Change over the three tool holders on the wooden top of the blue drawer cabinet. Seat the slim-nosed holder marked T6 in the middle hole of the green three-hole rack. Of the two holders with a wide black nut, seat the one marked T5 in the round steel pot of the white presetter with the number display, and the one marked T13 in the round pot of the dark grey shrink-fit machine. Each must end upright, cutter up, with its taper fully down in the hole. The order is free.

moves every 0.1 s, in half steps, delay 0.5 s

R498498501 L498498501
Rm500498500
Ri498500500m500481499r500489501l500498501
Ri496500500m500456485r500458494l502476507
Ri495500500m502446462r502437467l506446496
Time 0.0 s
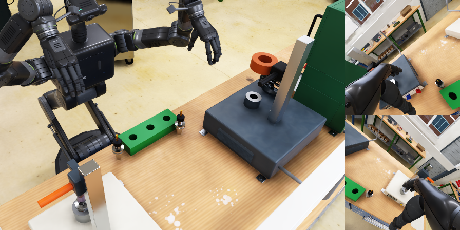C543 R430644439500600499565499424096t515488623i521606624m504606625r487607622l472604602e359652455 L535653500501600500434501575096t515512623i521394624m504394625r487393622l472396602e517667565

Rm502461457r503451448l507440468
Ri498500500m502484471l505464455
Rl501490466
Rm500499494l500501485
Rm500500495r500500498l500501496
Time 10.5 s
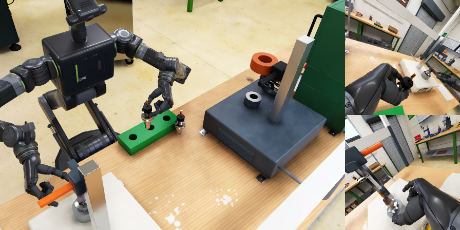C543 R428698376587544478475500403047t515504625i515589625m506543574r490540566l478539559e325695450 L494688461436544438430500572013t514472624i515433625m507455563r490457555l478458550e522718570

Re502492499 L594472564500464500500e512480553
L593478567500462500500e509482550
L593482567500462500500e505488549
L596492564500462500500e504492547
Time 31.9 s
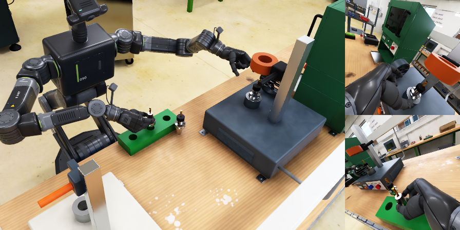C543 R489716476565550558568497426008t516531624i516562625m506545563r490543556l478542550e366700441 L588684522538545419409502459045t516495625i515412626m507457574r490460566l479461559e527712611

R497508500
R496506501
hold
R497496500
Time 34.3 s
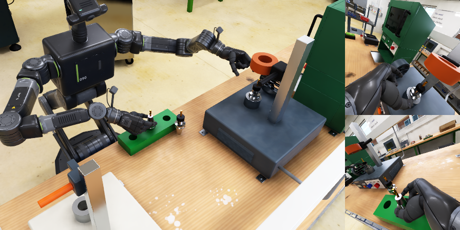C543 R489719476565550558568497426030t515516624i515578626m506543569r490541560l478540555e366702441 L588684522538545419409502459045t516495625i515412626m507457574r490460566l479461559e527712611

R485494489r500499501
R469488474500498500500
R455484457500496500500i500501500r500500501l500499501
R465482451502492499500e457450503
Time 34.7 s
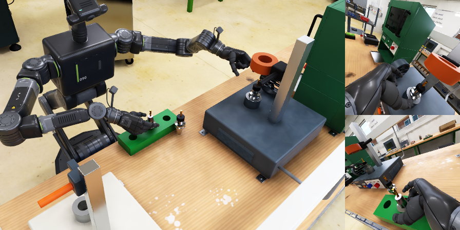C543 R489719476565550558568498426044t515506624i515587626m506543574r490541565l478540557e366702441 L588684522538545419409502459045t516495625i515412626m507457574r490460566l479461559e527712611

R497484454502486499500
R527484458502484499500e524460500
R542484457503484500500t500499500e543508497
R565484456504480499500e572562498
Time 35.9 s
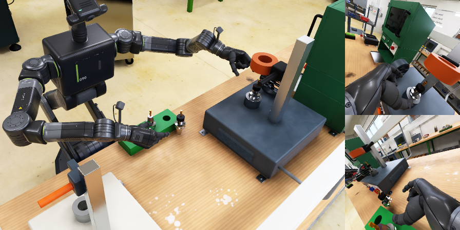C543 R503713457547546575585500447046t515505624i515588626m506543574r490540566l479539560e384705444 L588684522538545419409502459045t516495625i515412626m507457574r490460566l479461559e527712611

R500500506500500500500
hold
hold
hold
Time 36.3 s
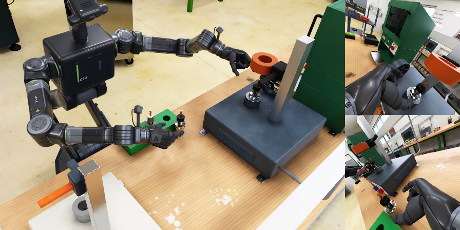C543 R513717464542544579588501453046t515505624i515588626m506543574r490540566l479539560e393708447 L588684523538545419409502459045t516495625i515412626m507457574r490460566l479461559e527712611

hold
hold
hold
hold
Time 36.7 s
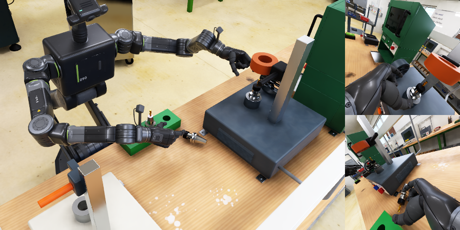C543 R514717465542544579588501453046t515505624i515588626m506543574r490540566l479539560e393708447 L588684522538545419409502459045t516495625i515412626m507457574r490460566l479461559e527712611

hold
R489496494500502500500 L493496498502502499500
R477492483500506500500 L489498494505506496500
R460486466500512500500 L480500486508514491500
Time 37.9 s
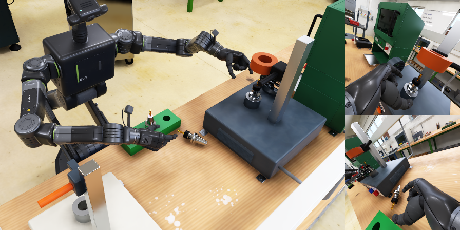C543 R502714453553545572580501440046t515505624i515588626m506543574r490540566l479539560e376703442 L582685517530549418405515473040t515491625i515416626m507457573r490460566l479461559e527712612

R437480441500522500500 L461502465517530480500t500502500
R455484457500516500500 L463504466520530480500
R472490474500510500500 L461506468520530480500
R487494488 L462504469517530480500
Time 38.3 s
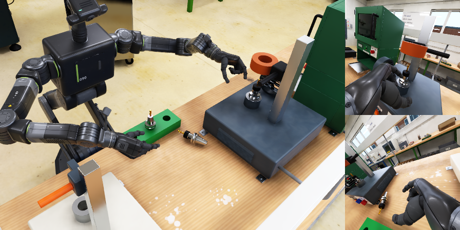C543 R486709437567544559566501425046t515505624i515588626m506543574r490540566l479539560e357697441 L575686510521556420405530496043t515493625i515413626m507457574r490460566l478461560e527712612

L464504468517530480500
R498496501 L463504466517528480500t500494500i500506500m500500499r500500499l501500499
L461502465520528480500t500499500i500501500m500499500r500500499l501500500
L460504466520530480500t500492500i500507500m500500498r500500498l500500499
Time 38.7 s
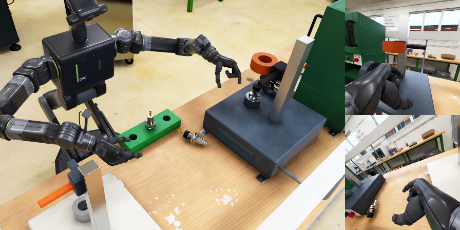C543 R475705426575544550555501417046t515505624i515588626m506543574r490540566l479539560e349694442 L567688503513564424411542520046t515495625i515412626m507457574r490460566l478461560e528710610

L458502465518530481500t500503500i500495500m500500501r500500501l500500501
L460504466517530480500m500500501r500500501e505484469
L460502463517530480500
L461500465518530479500
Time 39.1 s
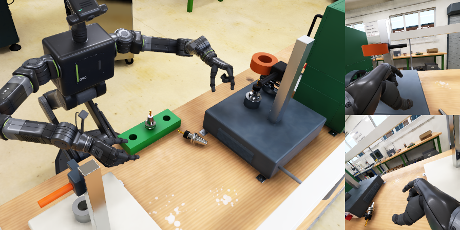C543 R474705424575544549554501416046t515505624i515588626m506543574r490540566l479539560e348694442 L560689496508571431424550542042t515493625i515415626m507457574r490460566l479461559e528709606

L458502465520530480500
R498498501 L458504465520530480500t500494500i500505500m500500498r500500499l500500499
L458506465517530480500t500499500i500501500m500500499r500500499
L463508466517528480500t500492500i500508500m500500498r500500498l500500498
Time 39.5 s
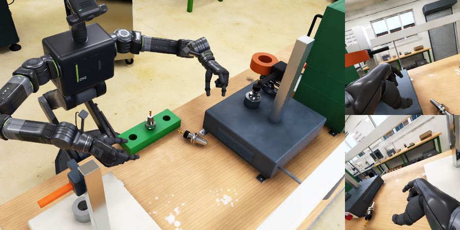C543 R474705424575544549554501416046t515505624i515588626m506543574r490540566l479539560e348694442 L552691489505579439442552563045t515494625i515411626m507456574r490460566l479461560e529707600

L462512469518528479500t500504499i500497499m500500501r500500501l501500500
L465514472520530480500r500500501
L469516477518530481500l500500501
L473520478517530480500
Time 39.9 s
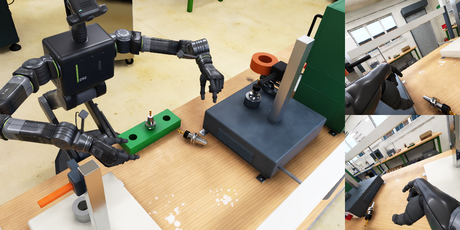C543 R474705424575544549554501416046t515505624i515588626m506543574r490540566l479539560e348694442 L544692482505586449464549580043t515492625i515413626m507456574r490460566l479461560e529704591

L477524480517530480500i500499500
L481528485520528480500
L484532488520528480500
L488536492517530480500
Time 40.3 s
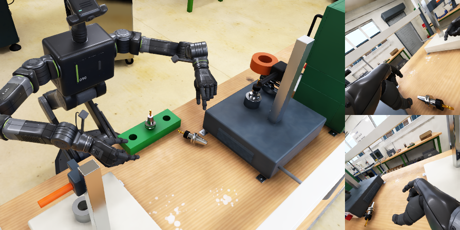C543 R474705424575544549554501416046t515505624i515588626m506543574r490540566l479539560e348694442 L538695476508591459488541590046t515495624i515411625m507456574r490460566l479461559e529702583

L491538492517530480500t500501500
L493544495518530481500
L493544498520528480500e492498475
L496542501517526483500e494496481
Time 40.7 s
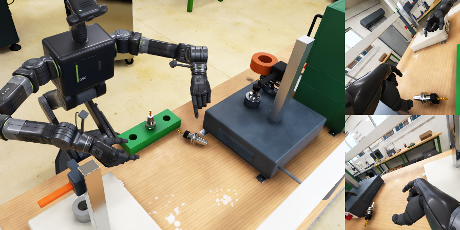C543 R474705424575544549554501416046t515505624i515588626m506543574r490540566l479539560e348694442 L533701472514594469512529595048t516496624i515410625m507456574r490460566l478461560e527700576

L498536501512522484500
L500526503509516489500
L498516501508510493500
L498506501
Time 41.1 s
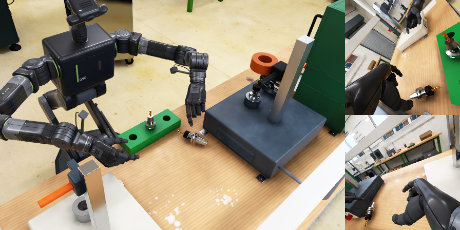C543 R474705424575544549554501416046t515505624i515588626m506543574r490540566l479539560e348694442 L532709470521595477534514593049t516497624i515410625m507456574r490460566l478461560e526700571

hold
hold
hold
hold
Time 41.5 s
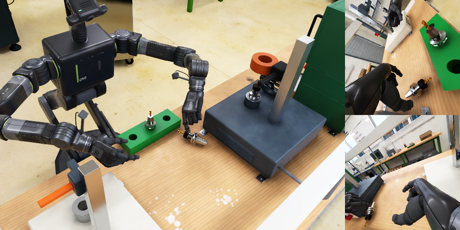C543 R474705424575544549554501416046t515505624i515588626m506543574r490540566l479539560e348694442 L532716470527595482548503588049t516497624i515410625m507456574r490460566l478461560e525700569

R501498504
hold
hold
R501496504
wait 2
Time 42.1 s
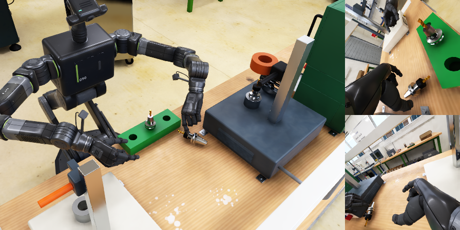C543 R474705424575544549554501416046t515505624i515588626m506543574r490540566l479539560e348694442 L532717470528595483549501587049t516497624i515410625m507456574r490460566l478461560e525700569

L498508504499502498500
R498498501 L497518503t500498500i500502500
L495536504499500498500
L495548504499500496500t500495500i500504500
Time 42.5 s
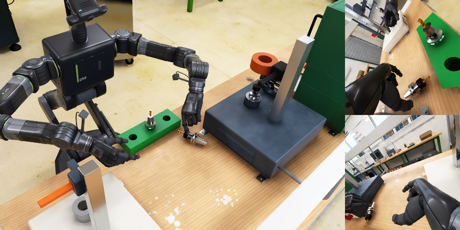C543 R475705425575544549554501416046t515505624i515588626m506543574r490540566l479539560e348694442 L532717470528595483549501587049t516497624i515410625m507456574r490460566l478461560e525700569

L497556505t500494501i500506501
L498548504t500486500i500514500m500500498r500500498l500500498
L500538503t500498500i500503500m499500500r500499500l501500500
L498524501t500488499i501511499m500500499r500500499l501500499
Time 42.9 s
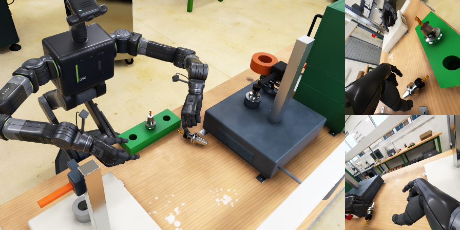C543 R475705425575544549554501416046t515505624i515588626m506543574r490540566l479539560e348694442 L531720470529594482549501587047t516496624i515411625m507456574r490460566l478461560e525703570

L498510501t500504500i500495500m500500501r500500501l500500501
hold
L500498503
Lt500495500i500505500
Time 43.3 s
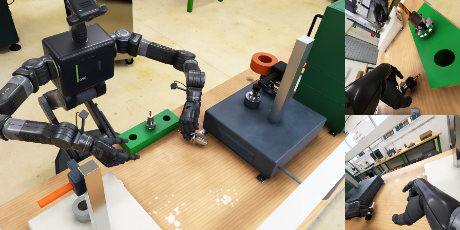C543 R475705425575544549554501416046t515505624i515588626m506543574r490540566l479539560e348694442 L531731471530594482549501587031t515486624i515422625m506456573r490460565l479461559e525708572

Lt500494500i500505500
Li500505500
Lt500496500i500505500
Li500505500
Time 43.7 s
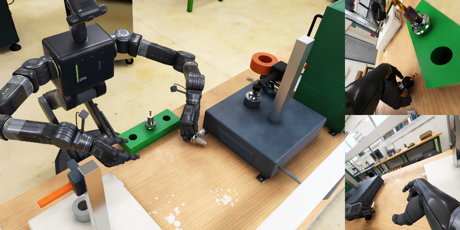C543 R475705425575544549554501416046t515505624i515588626m506543574r490540566l479539560e348694442 L531732471530594482549501587037t515489624i515418625m506456574r490460566l478461559e525709572

Lt500497500i500505500
Lt499496500i499505500
Lt499496500i499505500
Lt500496500i500501500
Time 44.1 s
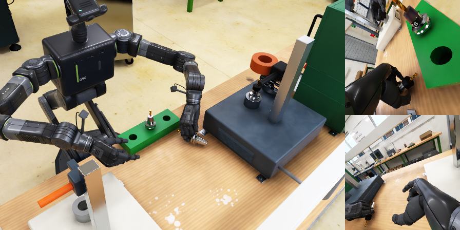C543 R475705425575544549554501416046t515505624i515588626m506543574r490540566l479539560e348694442 L531732471530594482549501587027t516482624i515424625m506456574r490460566l478461560e525709572

Lt500496500
Lt500496500i500499500
Lt500496500
Lt500496500
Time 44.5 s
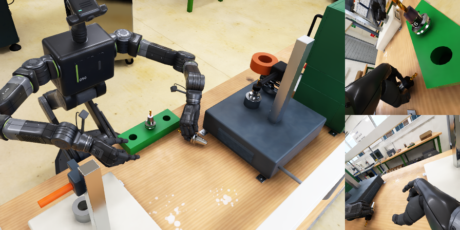C543 R475705425575544549554501416046t515505624i515588626m506543574r490540566l479539560e348694442 L531732471530594482549501587020t515478624i515429626m506456574r490460566l478461560e525709572

Lt501494498i501508498
Lt502478493i503524493m500500498r500500498l501500498
Lt504464484i506537484m500500497r500500497
Lt505460481i507540481m500500497r500500497l501500497
Lt505460480m500500497r500500497
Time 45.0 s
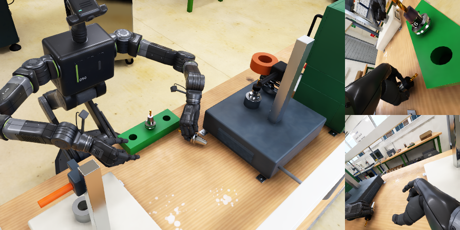C543 R475705425575544549554501416046t515505624i515588626m506543574r490540566l479539560e348694442 L531732471530594482549501587015t515472624i515430625m506456574r490460566l478461560e525709572

Lm500500497r500500497l500500498
Lm500500497r500500497l500500498
Lt505461481m500500497r500500497l500499498
hold
Lm500500497r500499497l500499498
hold
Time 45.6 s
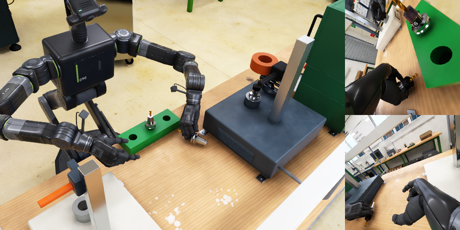C543 R475705425575544549554501416046t515505624i515588626m506543574r490540566l479539560e348694442 L531732471530594482549501587011t515470624i515432625m506456570r490460562l479461556e525709572

L497496500i507540480m500500497l500499498
Lm500499498r499499499
hold
hold
L498492501498500501500r500498499l500500499
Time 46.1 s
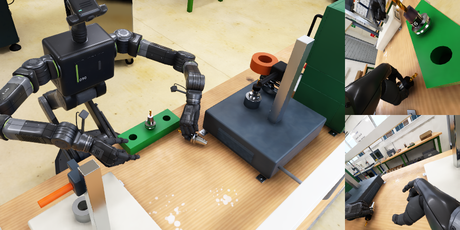C543 R475705425575544549554501416046t515505624i515588626m506543574r490540566l479539560e348694442 L531732471530594482549500587011t515470624i515432625m506456565r490459557l479459553e525709572

L497486500497498503500
L499476498497494508500
L499466496495490512500
L500456494492486518500
L498450494492482521500
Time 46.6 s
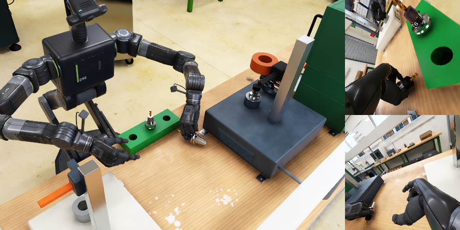C543 R475705425575544549554501416046t515505624i515588626m506543574r490540566l479539560e348694442 L531732471530594482549500587012t516470624i516432625m506455563r490458556l478458552e525709572

L496452493490480525500e500486497
L492460488490478528500
L492470488490476528500
L492478488489476530500
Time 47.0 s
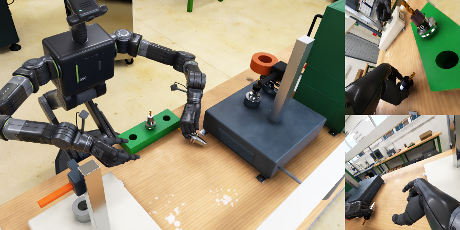C543 R475705424575544549554501416046t515505624i515588626m506543574r490540566l479539560e348694442 L531728469525595482545506589012t516470624i516432625m506455563r490457556l478458551e525708571

L492484488489476530500
L491488489489476530500
L488490489490478528500
L488490489488478529500
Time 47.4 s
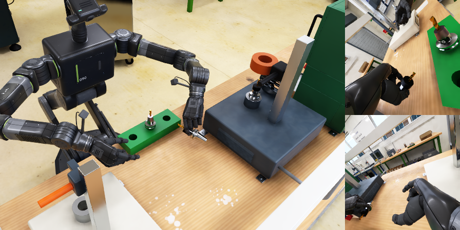C543 R475705425575544549554501416046t515505624i515588626m506543574r490540566l479539560e348694442 L530720467510597478530518594012t516470624i516432625m506455563r490457556l478458551e525706571

L489492488488476529500
L491492487488476529500
L489494488491478529500
L489494488491478529500
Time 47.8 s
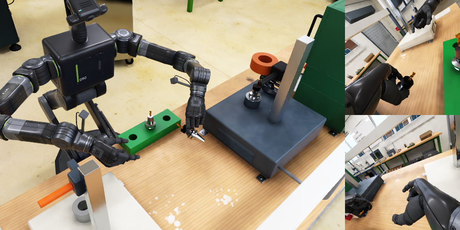C543 R475705424575544549554501416046t515505624i515588626m506543574r490540566l479539560e348694442 L528718464494596472509529595012t516470624i516432625m506455563r490457556l478458551e525709572

L489494488490476528500
L489492488488476529500
L489494488489476530500e498514504
L488494486489478530500e497514503
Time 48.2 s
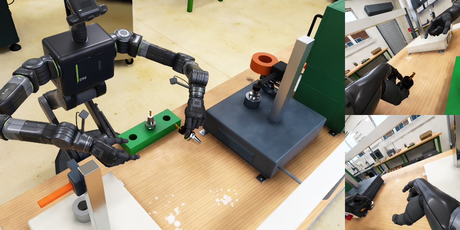C543 R475705425575544549554501416046t515505624i515588626m506543574r490540566l479539560e348694442 L525717461480591463487535593012t516470624i516432625m506455563r490457556l478458551e525713573

L487494488491478529500e496516501
L485494486488476529500e495520497
L487492488488476529500
L487494488489476530500
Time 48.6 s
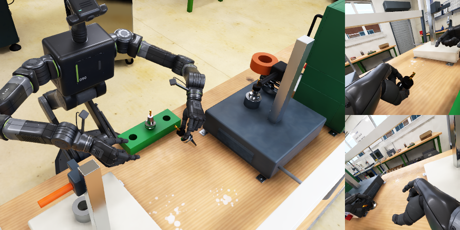C543 R475705425575544549554501416046t515505624i515588626m506543574r490540566l479539560e348694442 L523717458469582453465536586012t516470624i516432625m506455563r490457556l478458551e524717574

L487492488489476530500
L487496488491476529500
L488496489491478529500
L487496488489478530500
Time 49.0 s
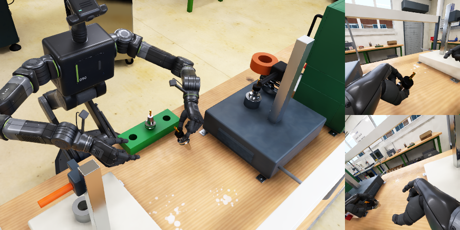C543 R475705424575544549554501416046t515505624i515588626m506543574r490540566l479539560e348694442 L521716454462572442445533577012t516470624i516432625m506455563r490457556l478458551e524721575

L487496488489476530500
L487496488491476529500
L488494489490478528500
L489494491490480525500
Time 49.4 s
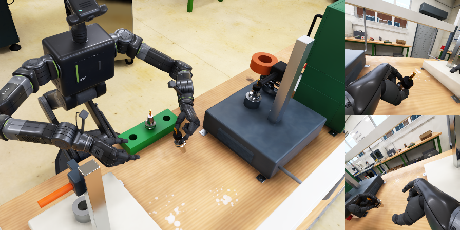C543 R475705425575544549554501416046t515505624i515588626m506543574r490540566l479539560e348694442 L518716451459559431427524564012t516470624i515432625m506455563r490457556l478458551e521726573

L489496494493484519500
L490496495495488515500
L495496497496492511500
L496494498497494508500
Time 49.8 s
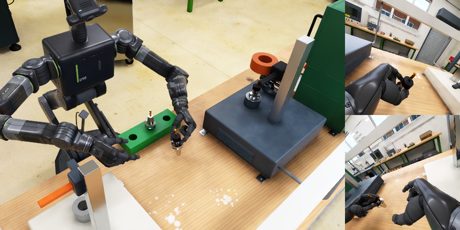C543 R475705424575544549554501416046t515505624i515588626m506543574r490540566l479539560e348694442 L516715448460546421414511550012t515470624i515432625m506455563r490457556l478458551e516734569

hold
hold
hold
hold
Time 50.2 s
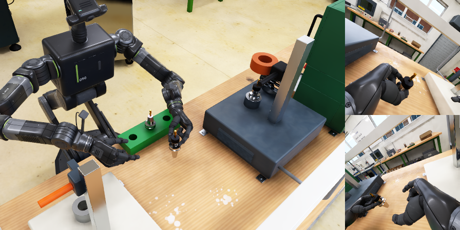C543 R475705424575544549554501416046t515505624i515588626m506543574r490540566l479539560e348694442 L514715446463537415409502541012t515470624i515432625m506455563r490457556l478458551e512738565

hold
L500496506
hold
hold
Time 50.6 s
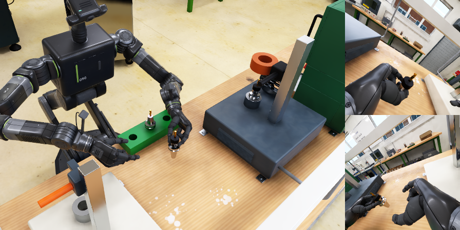C543 R475705424575544549554501416046t515505624i515588626m506543574r490540566l479539560e348694442 L514715445463535414408500539012t514470624i515432625m506455563r490457556l478458551e512739565

hold
L500498503
L500504503503500500500
L501508504504500499500
L501508504506500498500
L501506504506500498500
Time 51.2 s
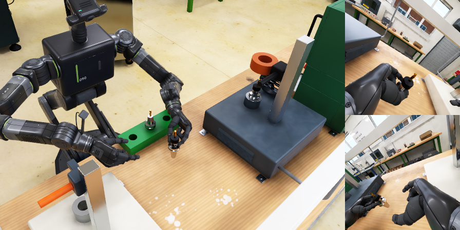C543 R475705424575544549554501416046t515505624i515588626m506543574r490540566l479539560e348694442 L514715446463535414408500539012t514470624i515432625m506455563r490457556l478458551e512739565

L498506504506500500500e504492499
L498506504506498500500e503494500
L498506504e502496499
L497504503502500499500
